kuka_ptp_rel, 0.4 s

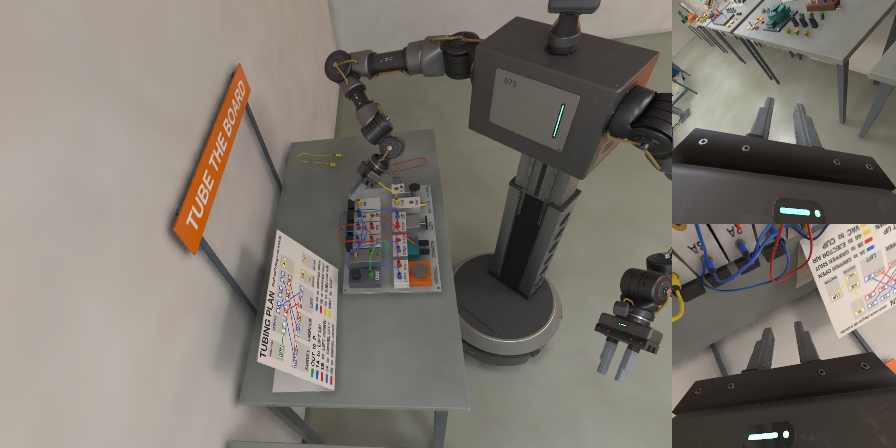R joints 77 65 -123 135 -12 -82 -25, 453 -384 1080, 73 -25 -64, 57 75 35, 30. L joints -25 34 10 129 0 -49 -1, 449 466 1087, 86 24 -45, -8 -81 -59, 28. Torso joints 944. Base. Camera 978 402 2083, -31 -56 -77, -74 65 -18

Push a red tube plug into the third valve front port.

R: PTP_REL {A1 -3.27, A2 8.18, A3 6.62, A4 -4.39, A5 7.61, A6 10.62, A7 -34.49}
L: PTP_REL {A1 -0.05, A2 -0.18, A3 -0.01, A4 0.04, A5 0.13, A6 0.05, A7 -0.28}
